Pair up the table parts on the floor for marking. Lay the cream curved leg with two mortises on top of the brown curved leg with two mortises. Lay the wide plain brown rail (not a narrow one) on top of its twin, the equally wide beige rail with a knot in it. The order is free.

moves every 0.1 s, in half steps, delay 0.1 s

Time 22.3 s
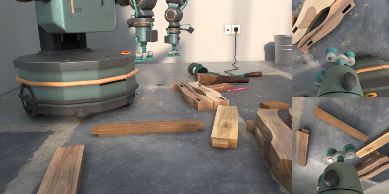C514 R498528471500600500570500571040e449414471 L532537573500600500430500429040e537405572

hold
R496502496500498500500
R492504490500496500500
R487508479500494500500
R481512469500490500500
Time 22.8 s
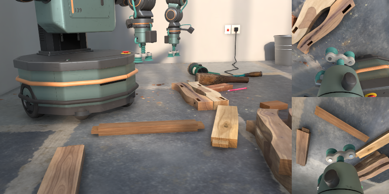C514 R496529468500600500568500573040e448415470 L532537573500600500430500429040e537405572

R472518457500486500500
R461524444500482500500
R455528438500478500500
R455530436500476500500
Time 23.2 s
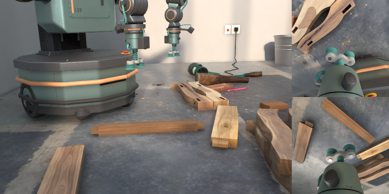C514 R488534457500600500558500582040e444417464 L532537573500600500430500429040e537405572

R455528434500476500500
R455526434500478500500
R455528432500478500500
R455528430500476500500
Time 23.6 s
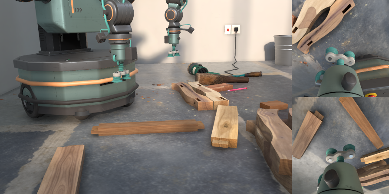C514 R478540442500600501542499591040e440420457 L532537573500600500430500429040e537405572

R455528430498476500500
R457526432498478500500
R455528432500478500500
R453530430500476500500
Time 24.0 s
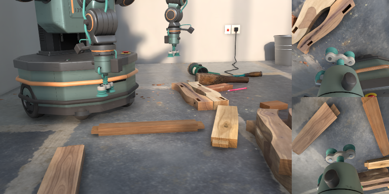C514 R468547426500600501525499597040e436426451 L532537573500600500430500429040e537405572

R455528430500476500500
R459528430498478500500
R459530432498478500500
R457530432500478500500
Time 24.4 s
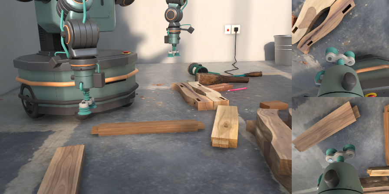C514 R459553411500600500507500600040e433434445 L532537573500600500430500429040e537405572

R455532432500478498500
R457536436498478498500
R461542444498480500500
R468548454500484500500
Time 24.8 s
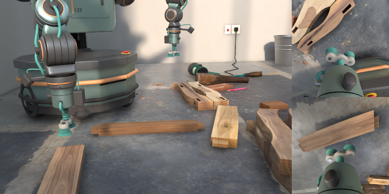C514 R449562397500600501490499600040e428445439 L532537573500600500430500429040e537405572

R477552469500490500500
R491550488
R500538498
R502526500
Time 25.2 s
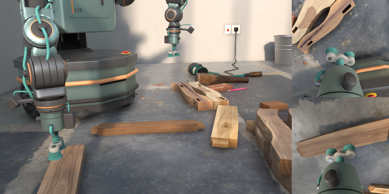C514 R446572392500600501486499599040e427457437 L532537573500600500430500429040e537405572

R500512500
R500504498
hold
hold
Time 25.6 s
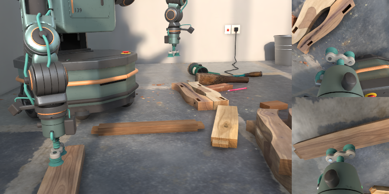C514 R447574392500600501486499599040e427458437 L532537573500600500430500429040e537405572

hold
R500504500
R500512500
R500522502
R500530500
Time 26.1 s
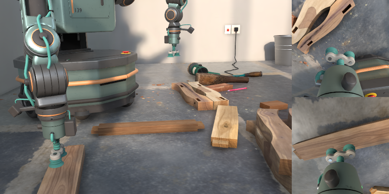C514 R447576392500600501486499599040e427461437 L532537573500600500430500429040e537405572

R502536500
R502542500498500500460
R502540500
R500532500
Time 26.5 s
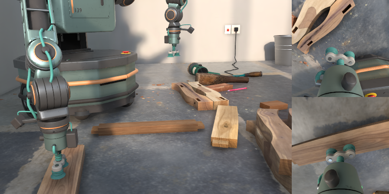C514 R447584392500600500486500599040e427470438 L532537573500600500430500429040e537405572

R500522500
R500514500
hold
R500510500500500500500
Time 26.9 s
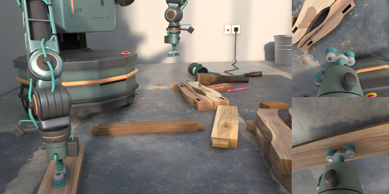C514 R447587392500600500486500599000e427473438 L532537573500600500430500429040e537405572

hold
hold
hold
R500504500
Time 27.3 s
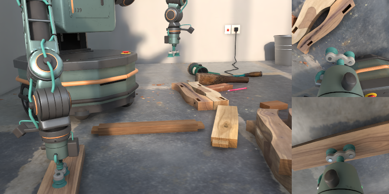C514 R447587392500600500486500599000e427473438 L532537573500600500430500429040e537406572

R500498500
R500484500
R500470500
R502452500500498500500
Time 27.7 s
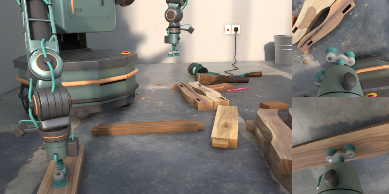C514 R447586393500600500486500599000e427470438 L532537573500600500430500429040e537405572

R504442504
R508442508500498500500
R510448510500496500500e502450500 Le500500498
R512458511500494500500
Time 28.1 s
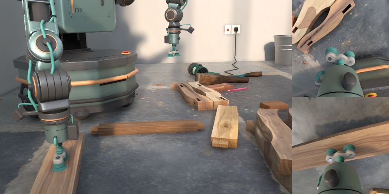C514 R448575394500600500484500599000e428457438 L532537573500600500430500429040e537405572

R512466511500494500500
R508476508
R504482504
hold
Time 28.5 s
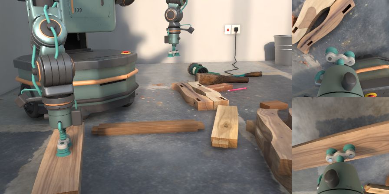C514 R450569396500600500481500598000e429452439 L532537573500600500430500429040e537405572

hold
hold
R506496504500496500500
R509494512500492500500
R515492523500490500500
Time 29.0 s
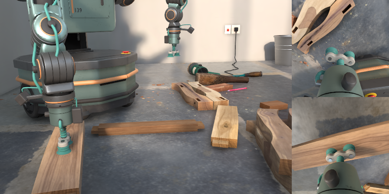C514 R451569397500600500479500598000e430451440 L532537573500600500430500429040e537405572

R521492531500486500500
R528490541502482500500
R534488552502478500500
R543488560500472500500
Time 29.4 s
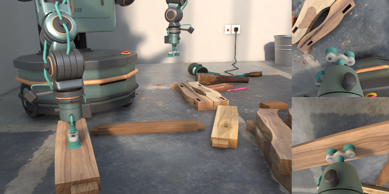C514 R456567405500600500467500594000e436447444 L532537573500600500430500429040e537405572

R547490564500470500500
R549488564502470500500
R547486564502470500500
R547488564500470500500
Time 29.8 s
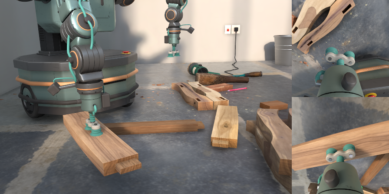C514 R466566419500600501446500584000e446443452 L532537573500600500430500429040e537405572

R549488566500470500500
R549488568500470500500
R547488566500470500500e534486544
R547488568500470500500e532488544
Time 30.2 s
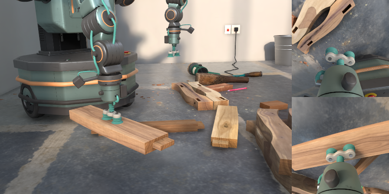C514 R477564434500600500427500569000e454440462 L532537573500600500430500429040e537405572

R545486570500470500500e532486548
R543490572500470500500e530492545
R541494570500472500500e519496529
R539498572500474500500e509498514
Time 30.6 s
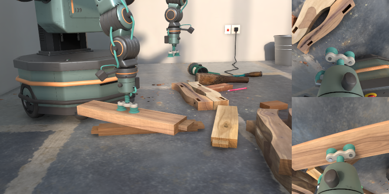C514 R487563449500600500413500550000e460438471 L532537573500600500430500429040e537405572

R538498578500474500500e506500508
R536500578500474500500e506506506
R536498578502474500500e508510508
R536496576502476500500e511510515
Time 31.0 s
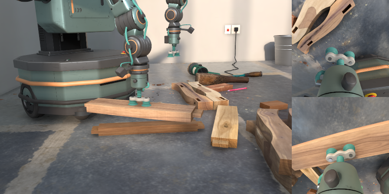C514 R495563466500600500405500530000e462440473 L532537573500600500430500429040e537405572

R536498576500476498500e511516513
R534498578500474498500e510520508
R534498580500474500500e512526511
R534496578500476500500e513532513
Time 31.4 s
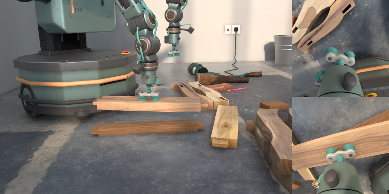C514 R503563484500600500401500510000e465444476 L532537573500600500430500429040e537405572

R533498576500476498500e513534515
R534500578500474498500e515542519
R535504576500474500500e517546525
R531514566500478500500e517548527
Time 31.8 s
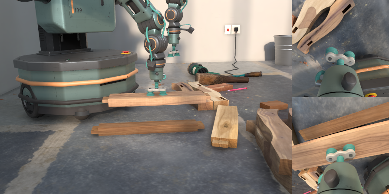C514 R511564501499600500400500490000e468453481 L532537573500600500430500429040e537405572

R526524549500484498500e513550525
R515530529e507546518 Le500500502
R504530508
R500524500500500500500
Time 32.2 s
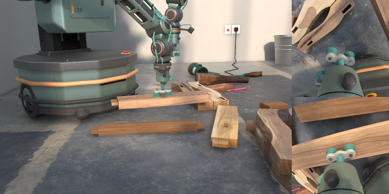C514 R515570510500600500402500480000e470463485 L532537573500600500430500429040e537405572

R500514500
R500504500
hold
R500496500
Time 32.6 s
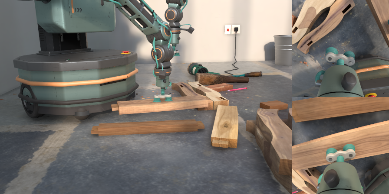C514 R515574510500600500402500480000e470465486 L532537573500600500430500429040e537405572

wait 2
R500500500
R500504500
R500510500
R500516500
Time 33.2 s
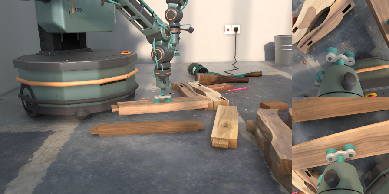C514 R515575510500600500402500480000e470467486 L532537573500600500430500429040e537405572

R500522500
R498528500
R500530500
R500530500
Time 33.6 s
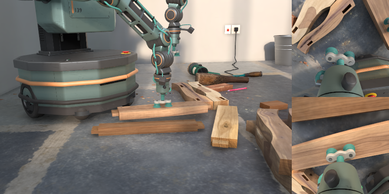C514 R515581510499600500402500480000e470472489 L532537573500600500430500429040e537405572

R500524498
R500518500
R500510500
R500506500
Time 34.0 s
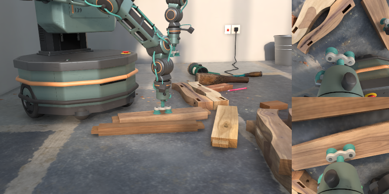C514 R515587510500600500402500480000e470476490 L532537573500600500430500429040e537405572

hold
hold
R500508500500500500530
hold
hold
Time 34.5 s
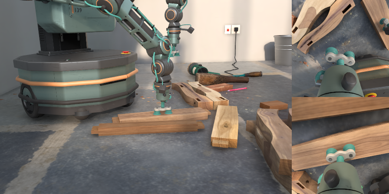C514 R515587510500600500402500480000e470476490 L532537573500600500430500429040e537406572

hold
R498504500
hold
hold
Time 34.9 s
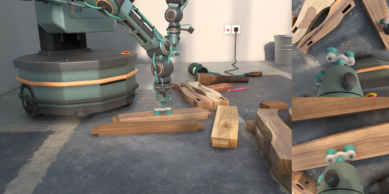C514 R515588510500600500402500480040e470477490 L532537573500600500430500429040e537405572

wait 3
R500496500
R500486500
R500472500e499480486
R500460502
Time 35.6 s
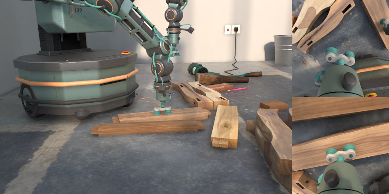C514 R515586510500600500402500480040e470474489 L532537573500600500430500429040e537405572

R498444500
R496428496
R487422485
R472426467e478434447
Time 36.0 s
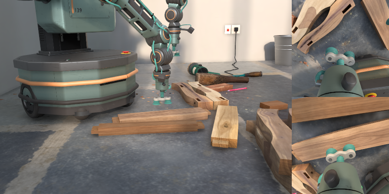C514 R514572509500600500402500480040e469461483 L532537573500600500430500429040e537405572

R460436450e469442436
R453454440e461450432
R445468435
R443472435
